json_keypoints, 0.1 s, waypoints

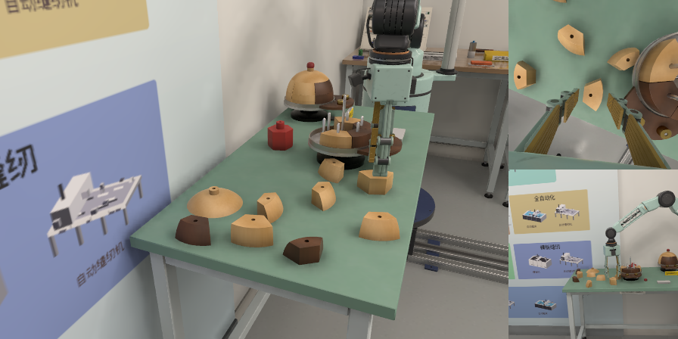R 950 -218 83, 0 0 -100, -100 0 0, 71. Base. Camera 1923 -397 512, -90 -12 -43, -12 99 -2
{"arm": {"points": [949.8, -218.3, 203.5, 995.3, -218.4, 83.5, 904.4, -218.5, 83.4]}, "base": [0.0, 0.0, 0.000]}

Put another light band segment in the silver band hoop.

{"arm": {"points": [949.7, -218.1, 178.4, 995.3, -219.1, 58.5, 904.4, -217.9, 58.4]}, "base": [0.2, 0.6, 0.000]}
